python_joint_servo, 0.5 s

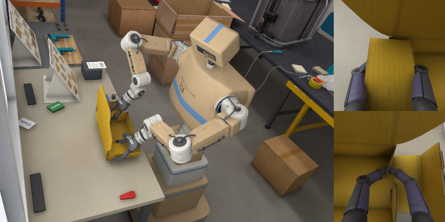R joints 105 8 -127 116 -66 -36 -67, 439 -169 855, 59 -5 -81, -9 -100 0, 0, tips 0 -10 146, 0 3 146. L joints 74 14 -97 100 -62 -62 -110, 482 74 835, 71 -11 -69, -7 -99 8, 18, tips 0 12 138, 0 -23 146. Torso joints 472. Base. Camera 861 962 1942, -44 -64 -62, -89 41 21
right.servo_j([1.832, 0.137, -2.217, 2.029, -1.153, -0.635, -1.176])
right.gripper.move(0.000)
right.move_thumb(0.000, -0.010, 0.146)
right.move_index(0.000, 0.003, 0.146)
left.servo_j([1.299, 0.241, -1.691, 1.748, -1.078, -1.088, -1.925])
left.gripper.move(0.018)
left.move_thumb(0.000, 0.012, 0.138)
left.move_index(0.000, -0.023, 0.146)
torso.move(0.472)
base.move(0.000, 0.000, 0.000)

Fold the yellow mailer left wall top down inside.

right.servo_j([1.832, 0.139, -2.214, 2.025, -1.145, -0.626, -1.188])
right.move_thumb(0.000, 0.016, 0.131)
right.move_index(0.000, -0.037, 0.113)
left.servo_j([1.292, 0.230, -1.753, 1.729, -1.032, -1.144, -1.976])
left.gripper.move(0.003)
left.move_thumb(0.000, -0.004, 0.134)
left.move_index(0.000, 0.015, 0.125)
torso.move(0.471)
